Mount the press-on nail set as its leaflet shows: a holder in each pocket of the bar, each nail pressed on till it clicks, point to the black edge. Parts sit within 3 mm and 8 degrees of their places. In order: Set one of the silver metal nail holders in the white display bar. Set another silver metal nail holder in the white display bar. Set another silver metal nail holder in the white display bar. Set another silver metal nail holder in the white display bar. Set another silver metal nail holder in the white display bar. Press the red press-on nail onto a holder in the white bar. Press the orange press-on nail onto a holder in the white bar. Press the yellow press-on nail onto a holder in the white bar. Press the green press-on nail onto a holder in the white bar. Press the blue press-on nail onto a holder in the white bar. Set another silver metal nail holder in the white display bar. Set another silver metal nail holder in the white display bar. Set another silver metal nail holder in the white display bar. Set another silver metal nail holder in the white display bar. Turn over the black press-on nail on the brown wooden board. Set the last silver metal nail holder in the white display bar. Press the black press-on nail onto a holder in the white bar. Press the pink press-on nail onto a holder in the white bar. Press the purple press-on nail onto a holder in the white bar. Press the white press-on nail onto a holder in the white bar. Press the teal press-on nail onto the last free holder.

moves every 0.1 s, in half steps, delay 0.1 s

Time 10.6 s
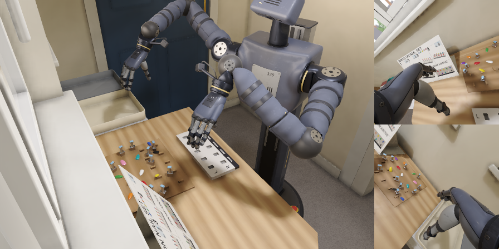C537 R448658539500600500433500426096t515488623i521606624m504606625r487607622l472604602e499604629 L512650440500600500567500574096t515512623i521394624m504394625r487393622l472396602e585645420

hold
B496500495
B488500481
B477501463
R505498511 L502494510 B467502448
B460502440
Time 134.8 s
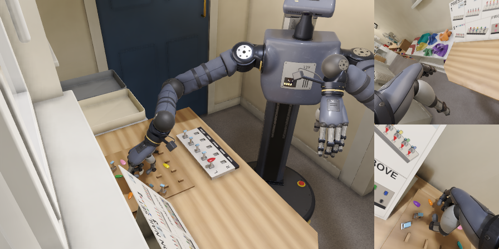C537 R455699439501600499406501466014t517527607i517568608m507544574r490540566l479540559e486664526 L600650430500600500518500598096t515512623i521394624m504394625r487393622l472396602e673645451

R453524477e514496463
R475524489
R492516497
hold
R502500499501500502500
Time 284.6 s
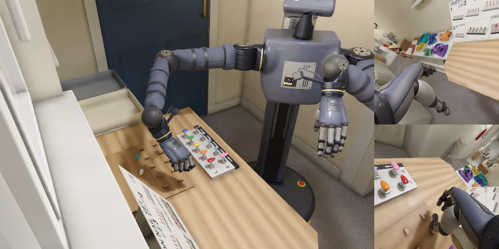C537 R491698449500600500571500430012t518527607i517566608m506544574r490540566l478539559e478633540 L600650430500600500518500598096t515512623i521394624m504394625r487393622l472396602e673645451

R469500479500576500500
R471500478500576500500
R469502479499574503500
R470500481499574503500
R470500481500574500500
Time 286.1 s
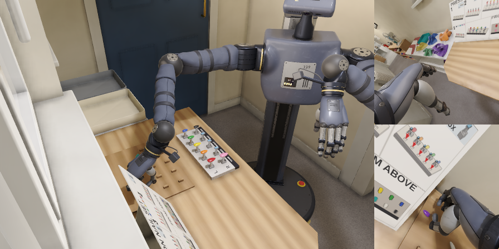C537 R460703429500600500415500448012t518527607i517566608m506544574r490540566l478539559e484631520 L600651430500600500518500598096t515512623i521394624m504394625r487393622l472396602e673645451

hold
R502500499
hold
hold
R500514500
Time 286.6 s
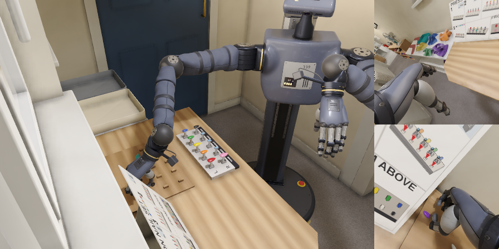C537 R459704429500600500415500448012t518527607i517566608m506544574r490540566l478539559e485631519 L600650430500600500518500598096t515512623i521394624m504394625r487393622l472396602e673645451

R503532501499500503500e503508492
R504546500e506510484
R504552500499500503500
R503548501
R503538501
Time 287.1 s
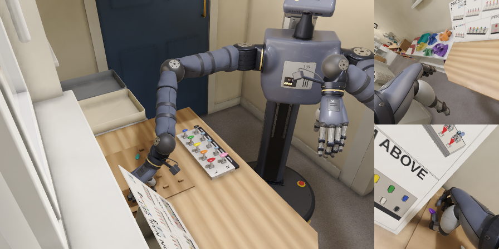C537 R460716429498600499415498448012t518527607i517566608m506544574r490540566l478539559e486635516 L600650430500600500518500598096t515512623i521394624m504394625r487393622l472396602e673645451

R500520500
hold
R501502502
hold
Rt500502500i500498500
Rt500505500i500495500
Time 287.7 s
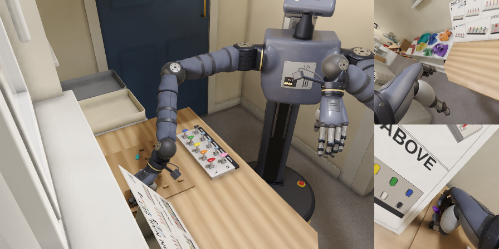C537 R460719429498600499415498448011t517528606i518565607m506544574r490540566l478539559e486636515 L600650430500600500518500598096t515512623i521394624m504394625r487393622l472396602e673645451

hold
Ri501495500
Rt500502500i501495500
hold
Rt500498500i499500500
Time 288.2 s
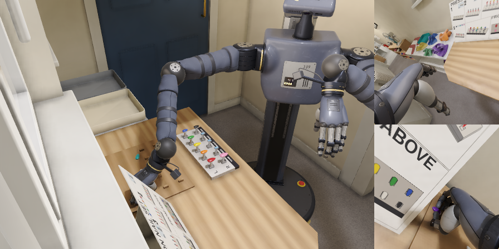C537 R460719429498600499415498448004t518533606i519559608m506544574r490540566l478539559e486636515 L600650430500600500518500598096t515512623i521394624m504394625r487393622l472396602e673645451

R500500500t500501499i500498499m500500499r500500499l501500499
R500488500t500502498i500497498m500500497r500500497l501500497
R502472499t501503499i501496499
R505456502498498501500m500500497r500500497l500500497
R510446509498494501500t500503499m500500497r500500497
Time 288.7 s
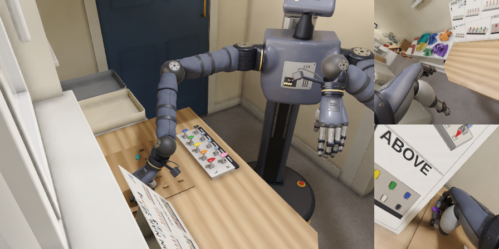C537 R461713429498600499415497448004t518533606i519558608m507544571r491540562l479539556e485634518 L600650430500600500518500598096t515512623i521394624m504394625r487393622l472396602e673645451

R524444520500486500500m500500497l500501498
R538448531502478499500i500496498m500500497r500501497l500501498
R543460538502470499500
R546474541502464499500t500503498m500500497l500501498e481490561
R546484541502462499500r499501499
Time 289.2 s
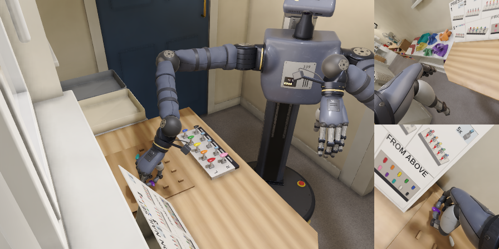C537 R470701437498600499429498430003t518533607i518558608m507544566r491541559l479540553e480630533 L600650430500600500518500598096t515512623i521394624m504394625r487393622l472396602e673645451

R544490540502462499500
R543492538502462499500
R545494537501462497500
R546496539501464497500
R547498543500464500500
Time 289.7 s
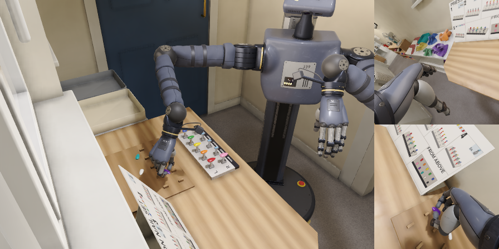C537 R483699448498600499458499409003t518533607i518558608m507544565r490542558l478541552e477632548 L600650430500600500518500598096t515512623i521394624m504394625r487393622l472396602e673645451

R547498543500462500500
R544498540502462499500
R544498540502462499500
R546500541501462497500
R544500542501464497500
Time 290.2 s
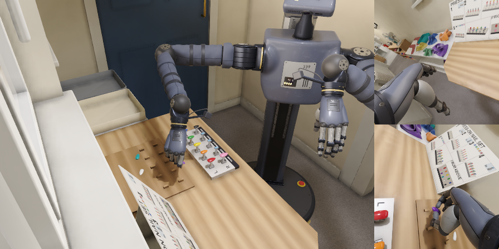C537 R496699459499600499493499400003t518533607i518558608m507544565r490542558l478541552e477636560 L600650430500600500518500598096t515512623i521394624m504394625r487393622l472396602e673645451

R544502540502464499500
R546500539502462499500
R548500540502462499500
R546500541501462497500
R546500539499462498500
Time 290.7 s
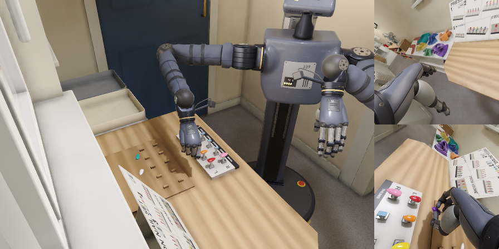C537 R508699470499600500529500404003t518533607i518558608m507544565r490542558l478541552e478639568 L600650430500600500518500598096t515512623i521394624m504394625r487393622l472396602e673645451

R550502544500462500500
R555506550502464499500e508514523
R562510556502470499500e508520527
R565514559502480499500
R551522546502490499500
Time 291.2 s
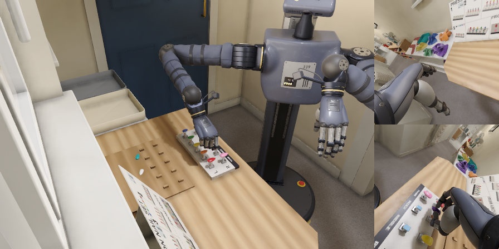C537 R524701484499600500556500417003t518533607i518558608m507544565r490542558l478541552e480643576 L600650430500600500518500598096t515512623i521394624m504394625r487393622l472396602e673645451

R528526525
R511520510
R503508501499500498500
hold
hold
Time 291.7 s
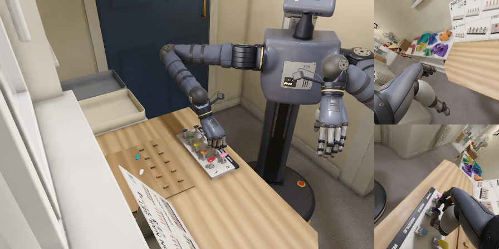C537 R528705487500600500557500418003t518533607i518558608m507544565r490542558l478541552e481643577 L600650430500600500518500598096t515512623i521394624m504394625r487393622l472396602e673645451

hold
R501502502500504500500
R503506501500506500500
R503508501500504500500
R503508501e498490495
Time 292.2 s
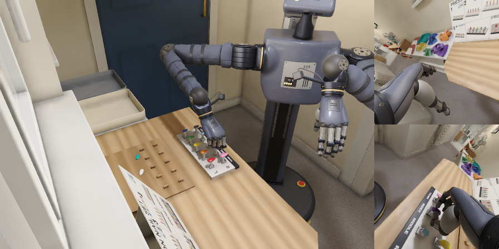C537 R528706487500600500554500416003t518533607i518558608m507544565r490542558l478541552e481643577 L600650430500600500518500598096t515512623i521394624m504394625r487393622l472396602e673645451

R502508499e497488493
R500508500e498490495
R500500500
Rt499503499i501495498m500501500r500501499
hold
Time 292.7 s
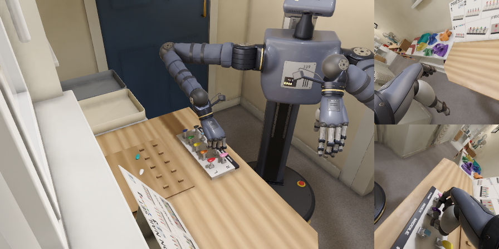C537 R528707487500600500554500416003t518533606i518558608m507544565r490542558l478541552e480641576 L600650430500600500518500598096t515512623i521394624m504394625r487393622l472396602e673645451

hold
hold
hold
Ri501496498
R500498500t500501499i500498499
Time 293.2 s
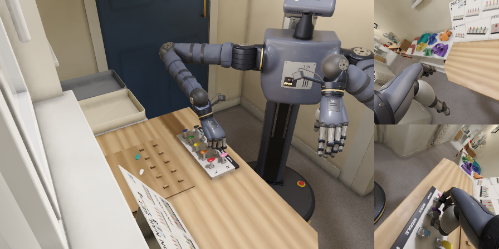C537 R528707487500600500554500416003t518533607i519558608m507545565r490542557l478541552e480641576 L600650430500600500518500598096t515512623i521394624m504394625r487393622l472396602e673645451

Rt500499500i500501500
R500500500t500498500i500502500
R501500502t500496501i500503500
Rt500495501i499504500
R503496501t500495501i499507500m500499503r500500502l500500502
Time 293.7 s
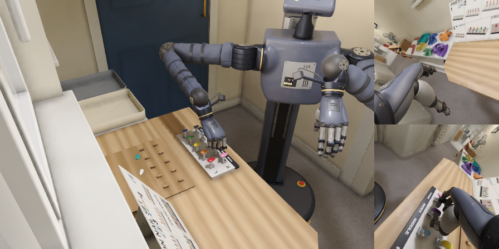C537 R529707488500600500554500416009t518529607i518561608m507545565r490542557l478541552e480641576 L600650430500600500518500598096t515512623i521394624m504394625r487393622l472396602e673645451

R500492500t500498499i499505500m500499505
R496484500t500500499m500500506r500498506l501498505
R488478499500502500500m500500506
R474478492500508500500r500500503l500500503
R456478484500516500500r500500502l500500502e506512513
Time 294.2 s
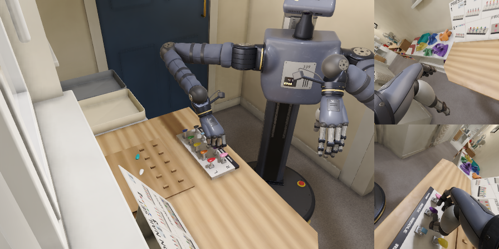C537 R526702487500600499552499415013t518527607i517566608m507544573r490541563l479539557e481641578 L600650430500600500518500598096t515512623i521394624m504394625r487393622l472396602e673645451

R438482479500536500500r500500502l500500502
R425486474500556500500
R422490477501566502500r500500501
R426492480501572502500
R428496479500574500500
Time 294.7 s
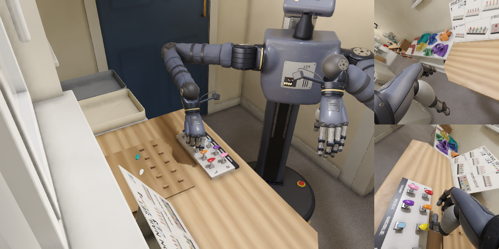C537 R506699481500600500503500400013t518527607i517566608m507544574r490541566l478539559e482643582 L600650430500600500518500598096t515512623i521394624m504394625r487393622l472396602e673645451

R429498479500574500500e495502478
R429498477501574502500
R426498476501574502500
R426500476501574502500
R427498478499574503500
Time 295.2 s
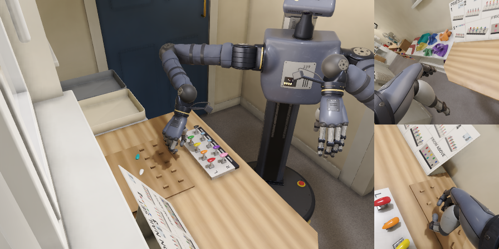C537 R486698475501600500438501422013t518527607i517566608m507544574r490541566l478539559e479640572 L600650430500600500518500598096t515512623i521394624m504394625r487393622l472396602e673645451

R429500477499574503500
R429502477501574502500
R423504475501574502500
R419506474501570502500
R418512473501550502500e503480433
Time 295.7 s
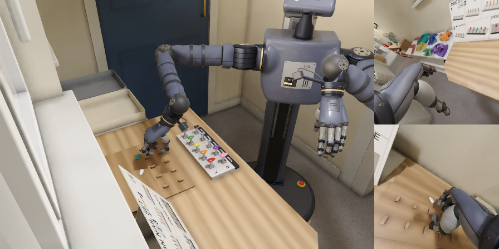C537 R465699469500600500402500480013t518527607i517566608m507544574r490541566l478539559e477635553 L600650430500600500518500598096t515512623i521394624m504394625r487393622l472396602e673645451

R423518475500528500500e503486448
R447522484500512500500
R478524494
R495516498
hold
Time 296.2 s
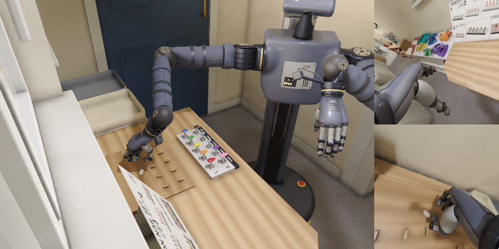C537 R453704465500600500400500493013t518527607i517566608m507544574r490541566l478539559e477633545 L600650430500600500518500598096t515512623i521394624m504394625r487393622l472396602e673645451

R501500502
hold
hold
hold
R501518502501500502500
R499538503500500504500
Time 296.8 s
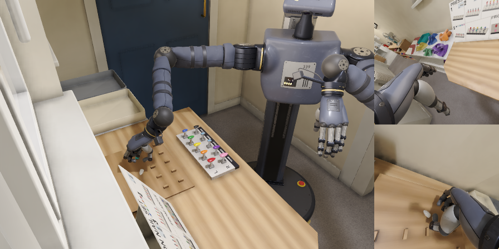C537 R453705465500600500400500492013t518527607i517566608m507544574r490541566l478539559e477634545 L600650430500600500518500598096t515512623i521394624m504394625r487393622l472396602e673645451

R499552503
R499556503499500503500
R500548500
R502534499
R501518502
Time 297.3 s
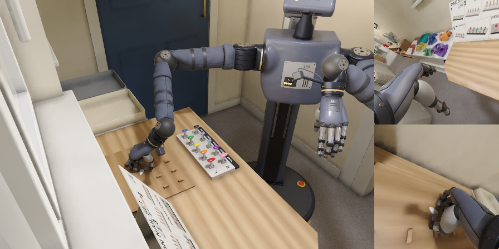C537 R453718466498600500400498492013t518527607i517566608m507544574r490541566l478539559e478636541 L600650430500600500518500598096t515512623i521394624m504394625r487393622l472396602e673645451

hold
hold
hold
Rt500505500i500495500
R501504502
Ri500495500
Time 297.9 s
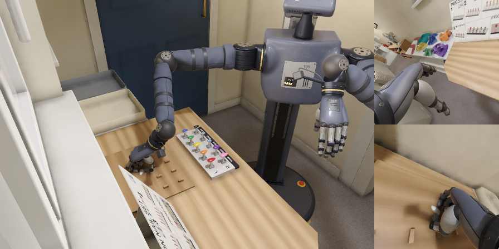C537 R453719466497600499400497493009t517530606i518563607m507544574r490541566l478539559e478636541 L600650430500600500518500598096t515512623i521394624m504394625r487393622l472396602e673645451

Ri500495501
hold
Rt500502501i500496501
Rt500500499i500499499
R500492500t501502498i501497498m500500497r500500497l500500498
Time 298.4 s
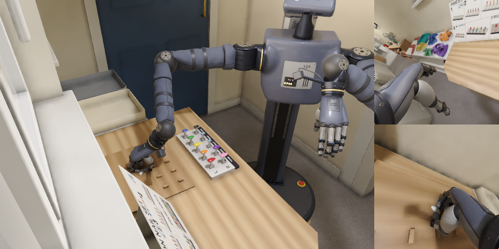C537 R453718466497600499400497493004t517532607i518559608m507544574r490541566l478539559e478636542 L600650430500600500518500598096t515512623i521394624m504394625r487393622l472396602e673645451

R500478500l501500497
R503460503500496500500t501504499i501496499m500500497r500500497
R511448510500492500500t500503499m500500497r500500497l501501498
R518448516502484499500m500500497l500500498
R525456522502474499500i500496498m500500497r500500497l500500498
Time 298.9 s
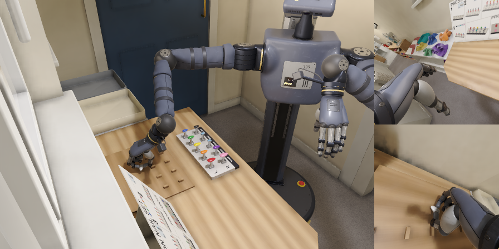C537 R455709467497600500401497488004t518533607i519558608m507544569r490541561l479540556e477635549 L600650430500600500518500598096t515512623i521394624m504394625r487393622l472396602e673645451

R530466524500468500500
R532474523500464500500m500500497r500501498l500501498
R532480523502462499500
R529484522502462499500
R531488521500464500500m500501499r500501499l500501499
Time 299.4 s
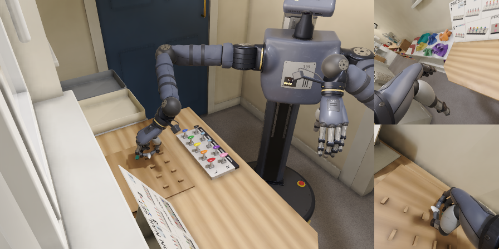C537 R463702474498600500410498457004t517533607i518558608m507544565r490541558l478541553e478638565 L600650430500600500518500598096t515512623i521394624m504394625r487393622l472396602e673645451

R532492523500464500500
R532492523501462497500
R532494523501462497500
R533496525502464499500e515520548
R533496525500464500500
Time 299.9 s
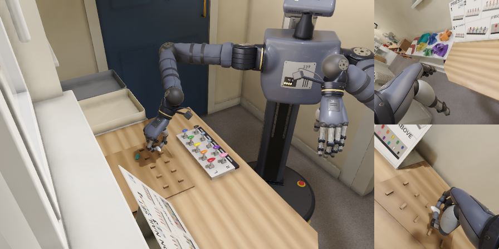C537 R472699480498600500431499428004t517533607i518558608m507545564r490542558l478541552e481642579 L600650430500600500518500598096t515512623i521394624m504394625r487393622l472396602e673645451

R531496521499462498500
R529498522501462497500
R530498524502464499500
R533500525500464500500
R533500525500462500500
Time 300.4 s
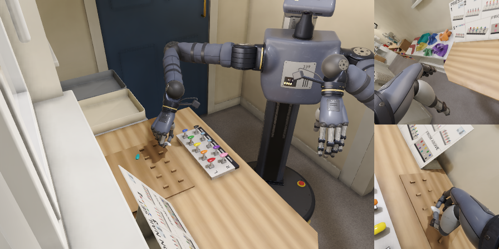C537 R480699486498600500460499408004t517533607i518558608m507545564r490542558l478541552e486644590 L600650430500600500518500598096t515512623i521394624m504394625r487393622l472396602e673645451

R533502525502462499500e516510530
R532500523501464497500e514506527
R532500523499464498500e514504522
R533502525500462500500
R533500525502462499500
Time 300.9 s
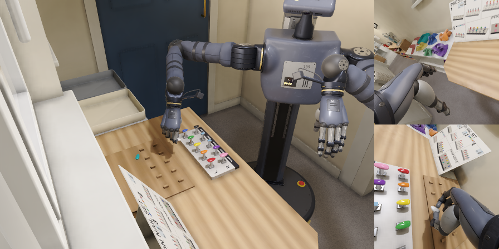C537 R489699493499600500494500400004t517533607i518558608m507545564r490542558l478541552e490645597 L600650430500600500518500598096t515512623i521394624m504394625r487393622l472396602e673645451

R531502526502462499500
R529502527499462498500
R530502524499464498500e509508511
R531504521502464499500e504510505
R535504524502462499500
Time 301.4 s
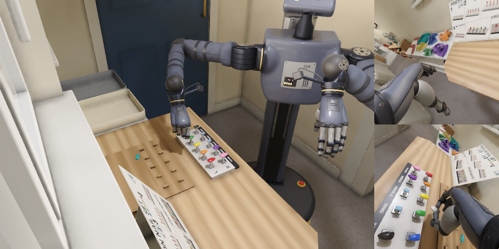C537 R498699499499600499530500404004t518533607i518558608m507545564r490542558l478541552e492646600 L600650430500600500518500598096t515512623i521394624m504394625r487393622l472396602e673645451

R541504530500462500500
R550506539500468500500
R560510548502474499500
R553518542502484499500
R535526524499494498500e516506517
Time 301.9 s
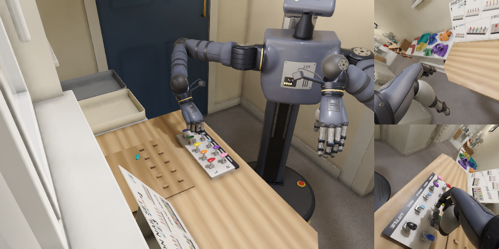C537 R511702509499600500557500418004t518533607i518558608m507545564r490542558l478541552e497646606 L600650430500600500518500598096t515512623i521394624m504394625r487393622l472396602e673645451

R515522509
R505510502
hold
hold
hold
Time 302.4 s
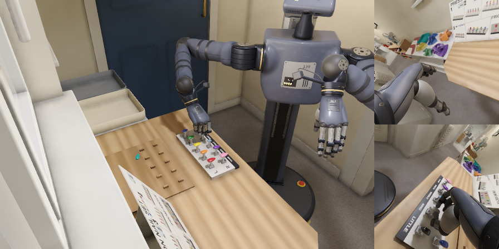C537 R515705511500600500558500418004t518533607i518558608m507545564r490542558l478541552e498647608 L600650430500600500518500598096t515512623i521394624m504394625r487393622l472396602e673645451

R497500499
R497502499500504500500
R499502498500508500500
R499502498500508500500
R499502498500506500500
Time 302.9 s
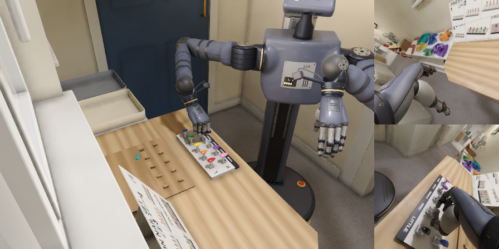C537 R514706511500600500554500416004t518533607i518558608m507545564r490542558l478541552e498647608 L600650430500600500518500598096t515512623i521394624m504394625r487393622l472396602e673645451

R499506498
R500508500
R500508500
R500508500
R500500500
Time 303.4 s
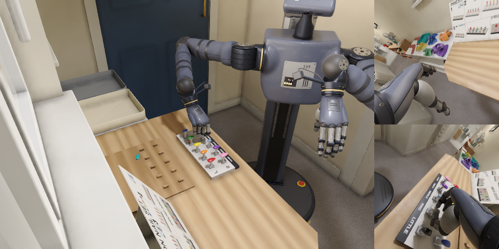C537 R514707511500600500553500415004t518533607i518558608m507545564r490542558l478541552e498646608 L600650430500600500518500598096t515512623i521394624m504394625r487393622l472396602e673645451

Rt500504498
hold
hold
hold
hold
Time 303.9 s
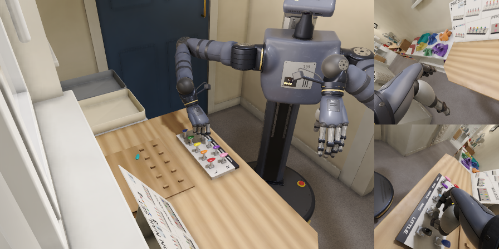C537 R514707511500600500553500415003t518533607i518558608m507545564r490542558l478541552e498646608 L600650430500600500518500598096t515512623i521394624m504394625r487393622l472396602e673645451

R500498500t500503498
Rt500501499i500498499
Rt500499500i500501500
R500500500t500498500i500502500
Rt500496501i499504500
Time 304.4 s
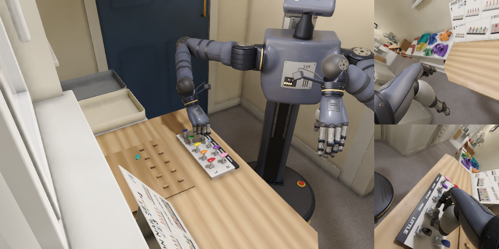C537 R514707511500600500553500415004t518533607i518559608m507545564r490542558l478541552e498646608 L600650430500600500518500598096t515512623i521394624m504394625r487393622l472396602e673645451

R500498500t500495501i499505500
R500494500t500497500i500505500m500499505r500500503l500499503
R500492500i500504500m500500506r500500504
R497484499m500500506r500499503l500500503
R489476496m499500505r500500502l501499504
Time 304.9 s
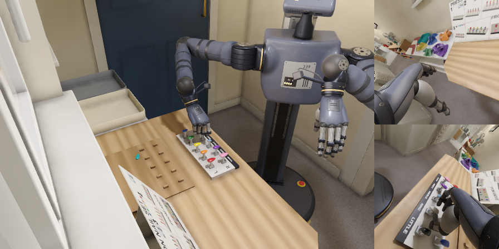C537 R514705511500600500553500415012t518528607i518566608m507544569r490542561l478541555e498646608 L600650430500600500518500598096t515512623i521394624m504394625r487393622l472396602e673645451

R471474489500496500500r500500502
R452474480500490500500m500499503l501499503
R429480472503476501500r500500502e465504456
R411486467503462501500m500500501e454504431
R397490460500448500500r500499502
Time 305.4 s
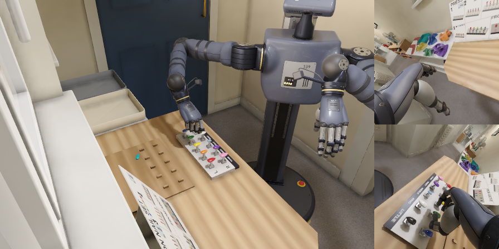C537 R501699506500600500564501423012t518528607i518566608m506543574r490542564l479539559e490647598 L600650430500600500518500598096t515512623i521394624m504394625r487393622l472396602e673645451

R387494458500440500500
R385498457500438500500
R386498458500438500500r500499501
R394502463501444502500
R402504466501450502500
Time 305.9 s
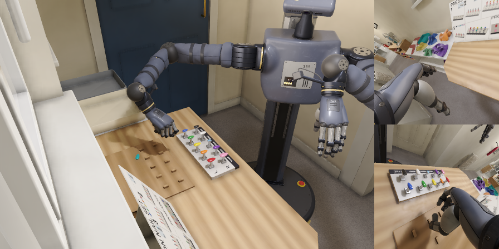C537 R470697495501600500595499469012t518528607i518566608m506544574r490540566l479539559e478637565 L600650430500600500518500598096t515512623i521394624m504394625r487393622l472396602e673645451

R409506472501460502500
R422512475502474504500
R432516480502486504500
R451524487502492504500
R471530493
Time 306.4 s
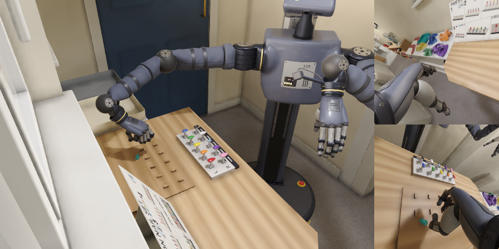C537 R449700488501600499600499495012t518528607i518566608m506544574r490540566l479539559e479637535 L600650430500600500518500598096t515512623i521394624m504394625r487393622l472396602e673645451

R486524498
hold
hold
hold
hold
